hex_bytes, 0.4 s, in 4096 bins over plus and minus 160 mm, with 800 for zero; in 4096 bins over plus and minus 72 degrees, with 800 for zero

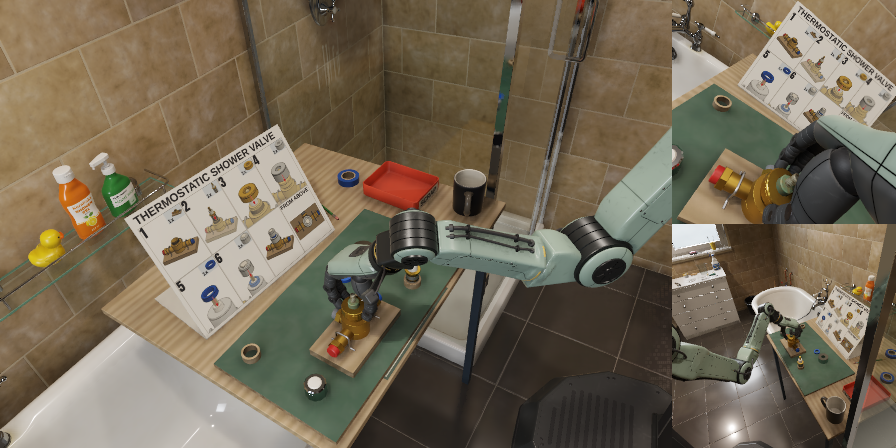R -31 769 652, 1 100 0, -75 0 67, 41, tips 20 25 149, 31 85 150, 8 85 150, -14 51 68. Camera 1691, -6 65 76, 100 9 0

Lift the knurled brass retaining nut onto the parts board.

7FB8087FD7FC7F5469C51800800800800800800800800800800800800
